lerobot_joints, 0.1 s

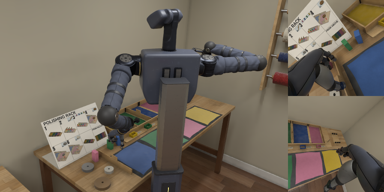R joints 102 88 -89 137 -109 74 -129, 419 -321 497, 0 0 -100, 100 0 0, 96, tips 15 -12 123, 21 106 124, 4 106 125, -13 107 122, -28 104 102. L joints -64 18 -14 126 -49 -53 91, 120 268 121, 0 0 -100, -76 -65 0, 47, tips 15 -4 124, 15 -89 126, 6 -43 74, -10 -40 66, -21 -39 60. Torso joints 941. Base. Camera -1253 326 1009, 91 -14 -38, -14 -99 4
{"right_j1.pos": 101.6, "right_j2.pos": 88.2, "right_j3.pos": -89.1, "right_j4.pos": 136.6, "right_j5.pos": -108.9, "right_j6.pos": 74.0, "right_j7.pos": -128.9, "right_grip.pos": 100, "right_thumb_x.pos": 15.0, "right_thumb_y.pos": -12.0, "right_thumb_z.pos": 123.1, "right_index_x.pos": 21.1, "right_index_y.pos": 105.6, "right_index_z.pos": 124.2, "right_middle_x.pos": 4.0, "right_middle_y.pos": 106.2, "right_middle_z.pos": 125.3, "right_ring_x.pos": -12.5, "right_ring_y.pos": 106.7, "right_ring_z.pos": 121.6, "right_little_x.pos": -28.2, "right_little_y.pos": 104.4, "right_little_z.pos": 102.2, "left_j1.pos": -64.2, "left_j2.pos": 18.0, "left_j3.pos": -13.8, "left_j4.pos": 126.2, "left_j5.pos": -49.2, "left_j6.pos": -52.6, "left_j7.pos": 90.5, "left_grip.pos": 49, "left_thumb_x.pos": 15.1, "left_thumb_y.pos": -4.3, "left_thumb_z.pos": 124.3, "left_index_x.pos": 15.5, "left_index_y.pos": -88.7, "left_index_z.pos": 125.8, "left_middle_x.pos": 6.3, "left_middle_y.pos": -43.3, "left_middle_z.pos": 73.9, "left_ring_x.pos": -9.6, "left_ring_y.pos": -40.3, "left_ring_z.pos": 65.8, "left_little_x.pos": -21.3, "left_little_y.pos": -39.3, "left_little_z.pos": 59.6, "t1.pos": 941.1, "forward.pos": 0.0, "left.pos": 0.0, "turn_left.pos": 0.0}

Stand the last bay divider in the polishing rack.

{"right_j1.pos": 101.5, "right_j2.pos": 88.0, "right_j3.pos": -89.2, "right_j4.pos": 136.6, "right_j5.pos": -109.1, "right_j6.pos": 74.0, "right_j7.pos": -128.7, "right_grip.pos": 100, "right_thumb_x.pos": 14.9, "right_thumb_y.pos": -11.9, "right_thumb_z.pos": 123.1, "right_index_x.pos": 21.1, "right_index_y.pos": 105.6, "right_index_z.pos": 124.3, "right_middle_x.pos": 3.9, "right_middle_y.pos": 106.2, "right_middle_z.pos": 125.3, "right_ring_x.pos": -12.6, "right_ring_y.pos": 106.7, "right_ring_z.pos": 121.6, "right_little_x.pos": -28.2, "right_little_y.pos": 104.3, "right_little_z.pos": 102.2, "left_j1.pos": -66.4, "left_j2.pos": 19.0, "left_j3.pos": -12.9, "left_j4.pos": 121.1, "left_j5.pos": -53.4, "left_j6.pos": -49.0, "left_j7.pos": 99.2, "left_grip.pos": 48, "left_thumb_x.pos": 15.1, "left_thumb_y.pos": -4.4, "left_thumb_z.pos": 124.3, "left_index_x.pos": 15.5, "left_index_y.pos": -88.9, "left_index_z.pos": 125.8, "left_middle_x.pos": 6.2, "left_middle_y.pos": -43.3, "left_middle_z.pos": 74.0, "left_ring_x.pos": -9.6, "left_ring_y.pos": -40.3, "left_ring_z.pos": 65.8, "left_little_x.pos": -21.2, "left_little_y.pos": -39.3, "left_little_z.pos": 59.7, "t1.pos": 941.9, "forward.pos": 0.0, "left.pos": 0.0, "turn_left.pos": 0.0}
